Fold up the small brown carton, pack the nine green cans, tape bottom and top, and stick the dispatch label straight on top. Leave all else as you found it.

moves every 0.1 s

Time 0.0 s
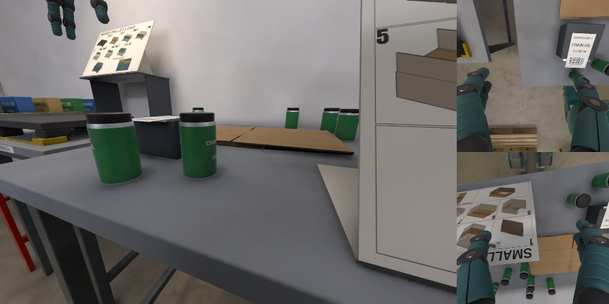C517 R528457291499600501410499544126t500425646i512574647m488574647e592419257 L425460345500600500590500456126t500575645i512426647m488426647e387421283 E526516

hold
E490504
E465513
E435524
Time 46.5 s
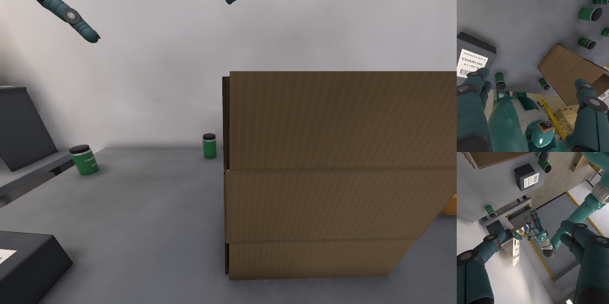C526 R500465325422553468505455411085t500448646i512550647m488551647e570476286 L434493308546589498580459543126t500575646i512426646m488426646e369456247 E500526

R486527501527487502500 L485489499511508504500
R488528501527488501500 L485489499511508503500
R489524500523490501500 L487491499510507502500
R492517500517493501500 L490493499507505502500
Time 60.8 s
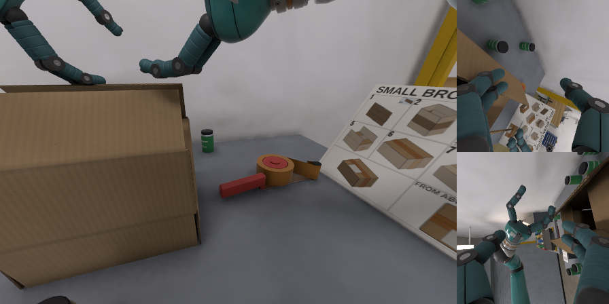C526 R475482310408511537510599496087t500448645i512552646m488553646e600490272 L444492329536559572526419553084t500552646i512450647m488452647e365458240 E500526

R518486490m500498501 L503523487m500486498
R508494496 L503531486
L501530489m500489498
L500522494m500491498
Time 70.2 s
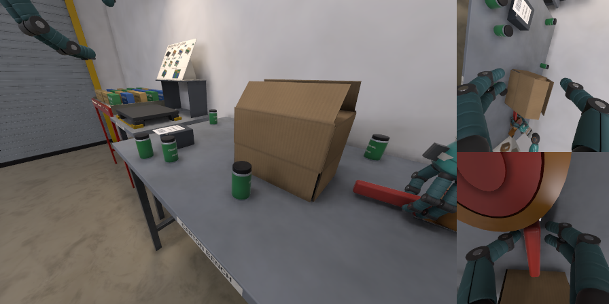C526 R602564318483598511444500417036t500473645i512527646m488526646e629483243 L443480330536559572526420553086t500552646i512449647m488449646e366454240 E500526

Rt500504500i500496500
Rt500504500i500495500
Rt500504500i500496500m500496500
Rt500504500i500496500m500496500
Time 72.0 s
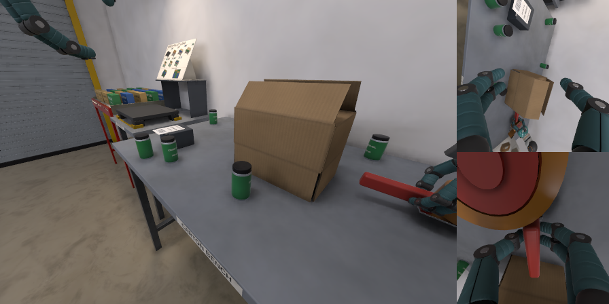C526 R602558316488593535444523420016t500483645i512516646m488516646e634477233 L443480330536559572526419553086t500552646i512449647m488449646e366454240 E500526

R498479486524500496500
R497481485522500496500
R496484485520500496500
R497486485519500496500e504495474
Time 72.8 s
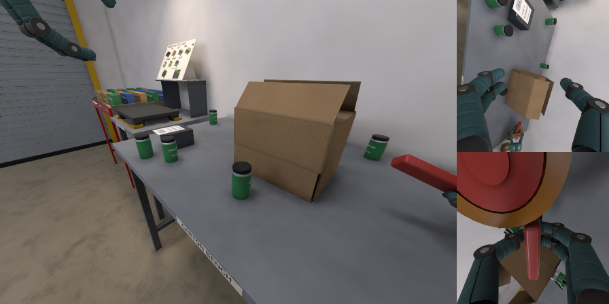C526 R600544304497561579450567445016t500483645i512516646m488516646e638466209 L443481330536559572526420554086t500552646i512449647m488449646e366454240 E500526

R497479481522500496500
R496474479523500495500
R496472480522500495500e500511472
R497482488514500497500i500480492e500510481
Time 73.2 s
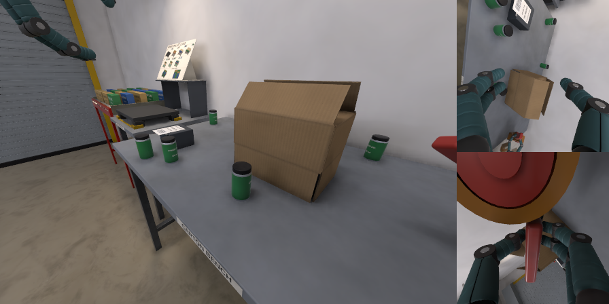C526 R598533295499531595454584472016t500484645i512518647m488516646e639468198 L443481330536559572526419553086t500552646i512449647m488449646e366454240 E500526

R500493496
R500499500
hold
hold
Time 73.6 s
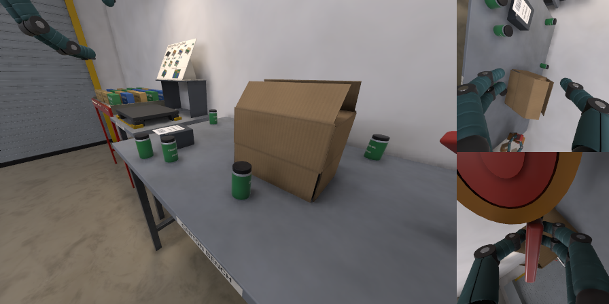C526 R598532295499529596454585474016t500484645i512518647m488516646e639469196 L443481330536559572526420553086t500552646i512449647m488449646e366454240 E500526

R500500500500500498500
hold
R500499500
hold
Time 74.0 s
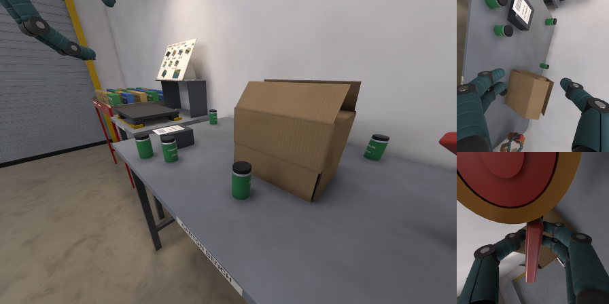C526 R598532295499529596455585474016t500484645i512518647m488516646e639469196 L443481330536559572526420553086t500552646i512449647m488449646e366454240 E500526

B501502498
B501504496
Ri500479490m500484494 B502506494
B503508492
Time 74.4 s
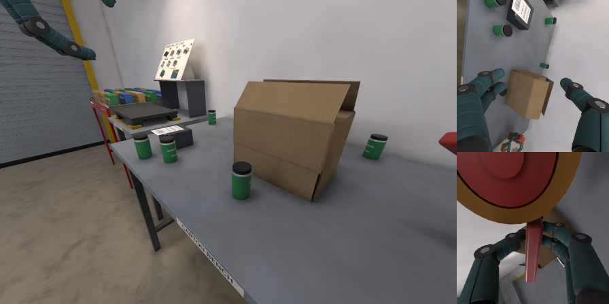C526 R598532295499529596455585474016t500484645i512518647m488516646e639469196 L443481330536559572526420553086t500552646i512449647m488449646e366454240 E500526

B505511489
B506513486
B506516484
B507518482
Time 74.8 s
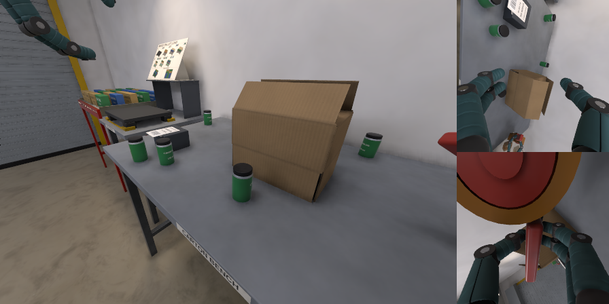C526 R598532295499529596455585474016t500484645i512518647m488516646e639469196 L443481330536559572526420554086t500552646i512449647m488449646e366454240 E500526

B508520480
B509521478
B509523476
B510526474
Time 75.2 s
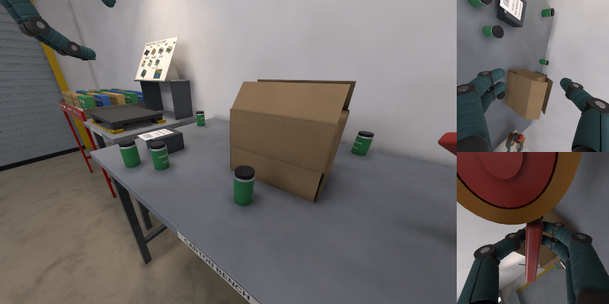C526 R598532295499529596455585474016t500484645i512518647m488516646e640469197 L443481330536560572526420554086t500552646i512449647m488449646e367454238 E500526

B511528472
B512529470
B513530469
B514532467
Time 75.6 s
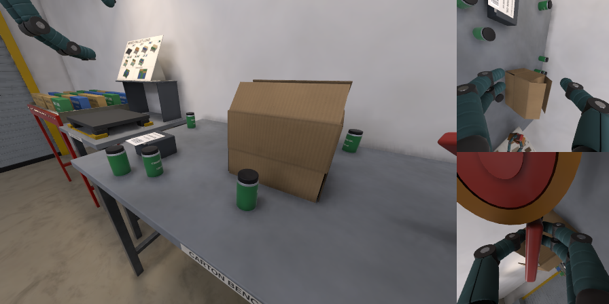C526 R598532295499529596455585474016t500484645i512518647m488516646e639469196 L443481330536559572526420554086t500552646i512449647m488449646e366454240 E500526

B514533466
B514535465
B515536464
B515537462
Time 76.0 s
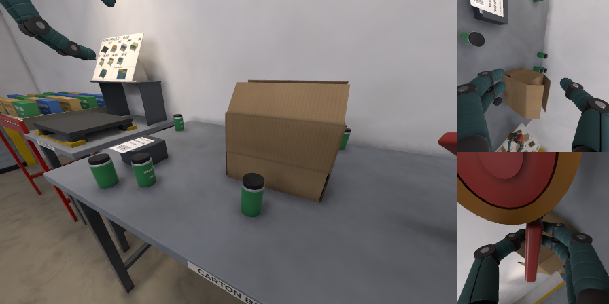C526 R598532295499529596455585474016t500484645i512518647m488516646e641469198 L443481330536559572526420553086t500552646i512449647m488449646e367454238 E500526

B516537461
B516538461
B516538461
B516539460
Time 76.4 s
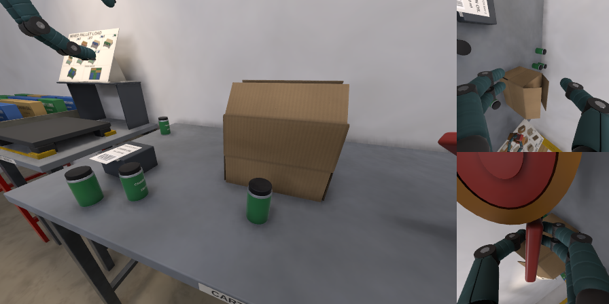C526 R598532295499529596455585474016t500484645i512518647m488516646e639469196 L443481330536559572526420554086t500552646i512449647m488449646e366454240 E500526

B517539459
B517539459
Rt500520491i500478490m500485495 B517539460
B516539460
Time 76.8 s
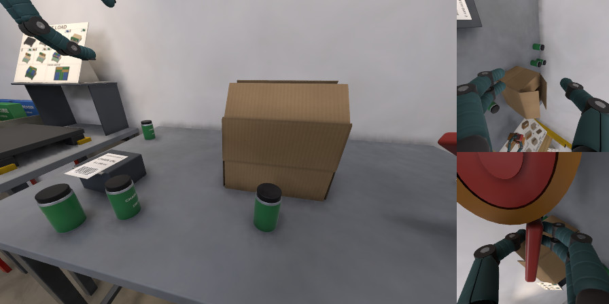C526 R598532295499529596455585474016t500484645i512518647m488516646e641469197 L443481330536560572526420554086t500552646i512449647m488449646e367454237 E500526

B516539460
B516538461
B516538462
B516537462
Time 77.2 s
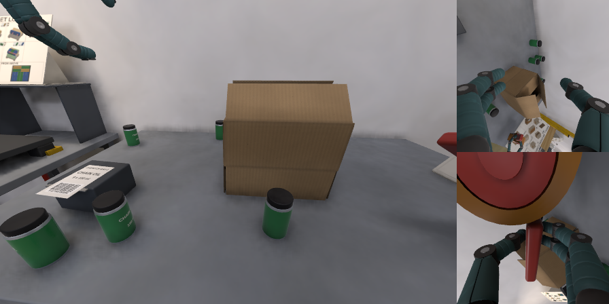C526 R598532295499529596455585474016t500484645i512518647m488516646e641469197 L443481330536559572526420554086t500552646i512449647m488449646e367454237 E500526

B515536463
B514535464
B514534466
B514532467
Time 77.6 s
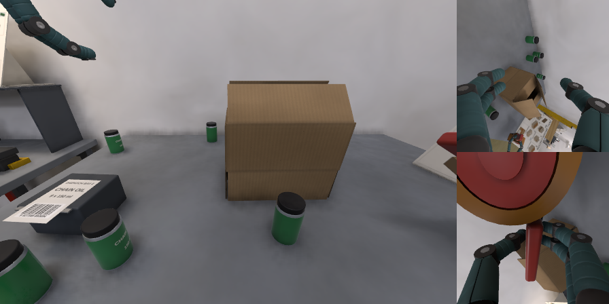C526 R598532295499529596455585474016t500484645i512518647m488516646e641469197 L443481330536559572526420553086t500552646i512449647m488449646e367454238 E500526

B513530468
B512529470
B511528472
B510526473
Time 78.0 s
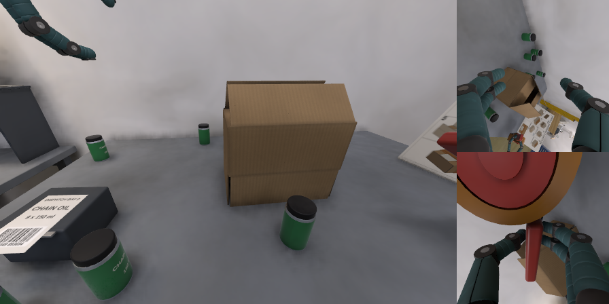C526 R598532295499529596455585474016t500484645i512518647m488516646e640469197 L443481330536559572526420554086t500552646i512449647m488449646e367454238 E500526

B510524475
B509523477
B508521479
B507518481
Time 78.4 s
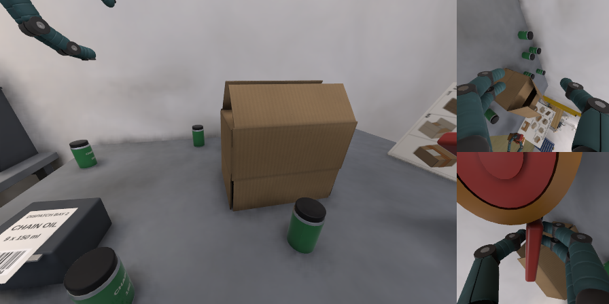C526 R598532295499529596455585474016t500484645i512518647m488516646e639469196 L443481330536559572526420554086t500552646i512449647m488449646e366454240 E500526

B507516484
B506514486
B504511489
B503509491
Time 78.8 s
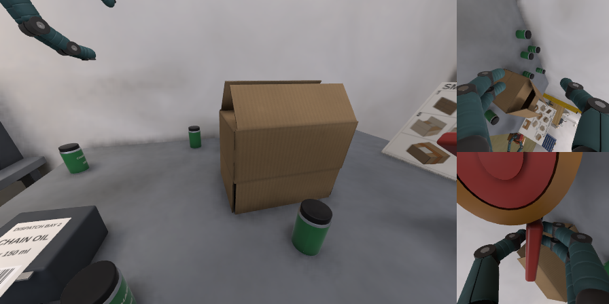C526 R598532295499529596455585474016t500484645i512518647m488516646e639469196 L443481330536559572526420554086t500552646i512449647m488449646e366454239 E500526

B503507493
B502504495
hold
hold
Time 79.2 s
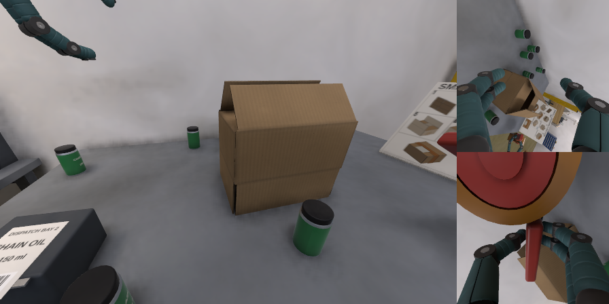C526 R598532295499529596455585474016t500484645i512518647m488516646e639469196 L443481330536559572526420554086t500552646i512449647m488449646e366454240 E500526

hold
hold
Ri500477489
hold
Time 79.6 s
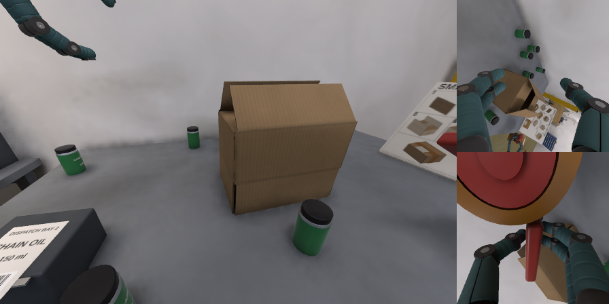C526 R598532295499529596455585474016t500484645i512518647m488516646e639469196 L443481330536559572526420553086t500552646i512449647m488449646e366454240 E500526

hold
hold
R500498500
R500491505
R500483512
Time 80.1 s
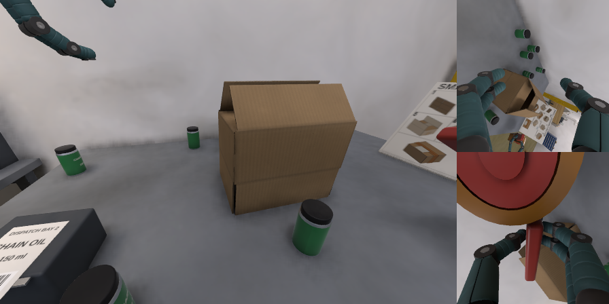C526 R598530296499529596455585474016t500484645i512518647m488516646e639467197 L443481330536559572526420553086t500552646i512449647m488449646e366454240 E500526

R500477522
R499476529
R499479528
R500485522
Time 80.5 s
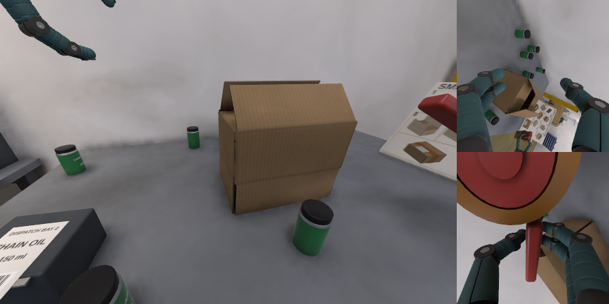C526 R598520308499529596455585474016t500484645i512518647m488516646e638462204 L443481330536559572526420554086t500552646i512449647m488449646e366454240 E500526

R500492512
hold
hold
hold
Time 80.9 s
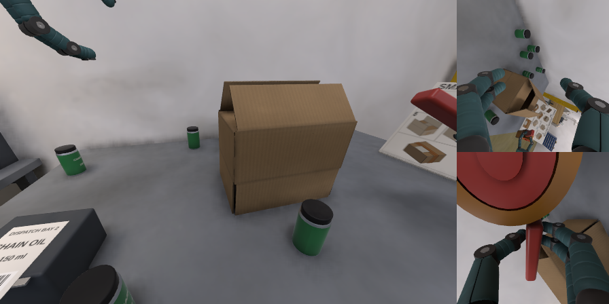C526 R598519310500529596455585474016t500484645i512518647m488516646e638462205 L443481330536559572526420553086t500552646i512449647m488449646e366454240 E500526

hold
hold
hold
R500499501500500500500e500497502
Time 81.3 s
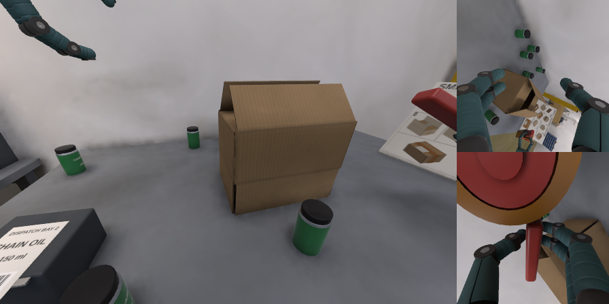C526 R598519310499529596455585474016t500484645i512518647m488516646e638462205 L443481330536559572526420553086t500552646i512449647m488449646e366454240 E500526

Re499496504
R499498502499501501500t500519492e499495505
R499498502499501502500e498495506
R498497503500501502500e499494506
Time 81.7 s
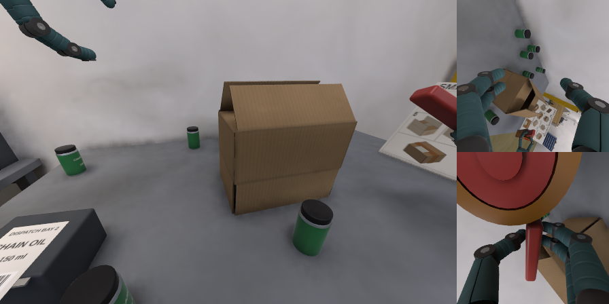C526 R597519311499529596451583474016t500483645i512518647m488516646e638461207 L443481330536559572526420554086t500552646i512449647m488449646e366454240 E500526

R499497504499501503500e498495507
R499496504499501504500e498493507
R499495505499502505500e498492507
R499495505499502506500e498493507
